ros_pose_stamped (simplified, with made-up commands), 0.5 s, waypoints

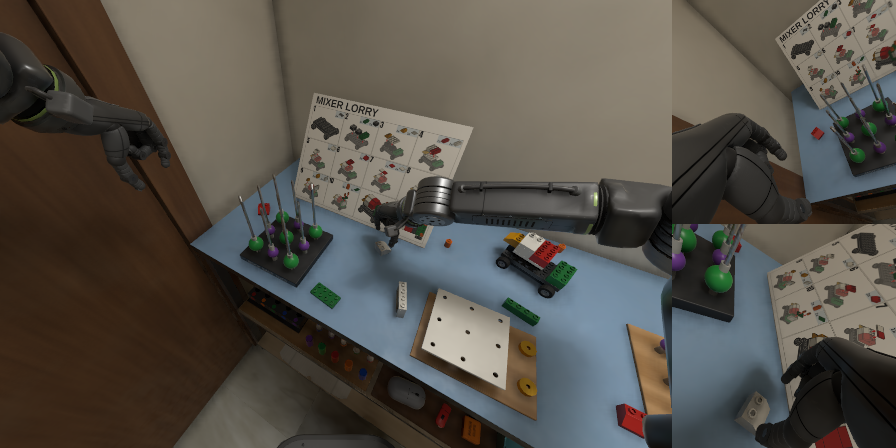R 548 -118 58, 0 0 -100, 91 41 0, 30, tips 13 10 105, 12 69 105, 5 36 63, -8 34 55, -18 33 50. L 451 270 306, -1 1 -100, -98 17 1, 28, tips 12 -11 104, 12 -68 105, 5 -36 62, -8 -33 55, -18 -32 50. Base. Head 0 46. Camera 134 1 523, 70 0 -72, 0 -100 0
right_pose: {position: {x: 0.5477, y: -0.1177, z: 0.0585}, orientation: {x: -0.542, y: -0.841, z: 0.001, w: 0.001}}
right_gripper: {position: 0.0301}
right_thumb: {thumb_x: 0.0125, thumb_y: 0.0100, thumb_z: 0.1045}
right_index: {index_x: 0.0124, index_y: 0.0688, index_z: 0.1053}
right_middle: {middle_x: 0.0051, middle_y: 0.0364, middle_z: 0.0627}
right_ring: {ring_x: -0.0081, ring_y: 0.0337, ring_z: 0.0550}
right_little: {little_x: -0.0181, little_y: 0.0328, little_z: 0.0503}
left_pose: {position: {x: 0.4509, y: 0.2697, z: 0.3063}, orientation: {x: -0.642, y: 0.766, z: 0.006, w: 0.001}}
left_gripper: {position: 0.0283}
left_thumb: {thumb_x: 0.0125, thumb_y: -0.0112, thumb_z: 0.1041}
left_index: {index_x: 0.0123, index_y: -0.0679, index_z: 0.1049}
left_middle: {middle_x: 0.0053, middle_y: -0.0363, middle_z: 0.0624}
left_ring: {ring_x: -0.0085, ring_y: -0.0333, ring_z: 0.0552}
left_little: {little_x: -0.0181, little_y: -0.0324, little_z: 0.0499}
base: {forward: 0.0000, left: 0.0000, turn_left: 0.000}
head: {pan: -0.001, tilt: 0.799}

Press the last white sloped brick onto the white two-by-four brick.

right_pose: {position: {x: 0.5473, y: -0.1201, z: 0.0194}, orientation: {x: -0.542, y: -0.840, z: 0.001, w: 0.001}}
right_gripper: {position: 0.0302}
right_thumb: {thumb_x: 0.0122, thumb_y: 0.0098, thumb_z: 0.1045}
right_index: {index_x: 0.0124, index_y: 0.0689, index_z: 0.1053}
right_middle: {middle_x: 0.0051, middle_y: 0.0364, middle_z: 0.0629}
right_ring: {ring_x: -0.0081, ring_y: 0.0338, ring_z: 0.0545}
right_little: {little_x: -0.0180, little_y: 0.0328, little_z: 0.0504}
left_pose: {position: {x: 0.4510, y: 0.2694, z: 0.3063}, orientation: {x: -0.642, y: 0.766, z: 0.006, w: 0.001}}
left_gripper: {position: 0.0282}
left_thumb: {thumb_x: 0.0124, thumb_y: -0.0114, thumb_z: 0.1041}
left_index: {index_x: 0.0127, index_y: -0.0681, index_z: 0.1051}
left_middle: {middle_x: 0.0054, middle_y: -0.0361, middle_z: 0.0622}
left_ring: {ring_x: -0.0085, ring_y: -0.0333, ring_z: 0.0546}
left_little: {little_x: -0.0177, little_y: -0.0325, little_z: 0.0493}
